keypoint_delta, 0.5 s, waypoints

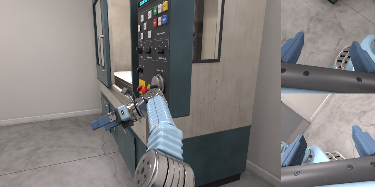R -150 270 647, -90 43 4, 24 40 88, 94. L -698 274 438, 48 64 60, 78 1 -63, 94. Camera 1227, 0 22 97, 100 2 0

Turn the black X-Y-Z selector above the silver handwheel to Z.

R500487500500500500500500500 L500487500501501500501501500
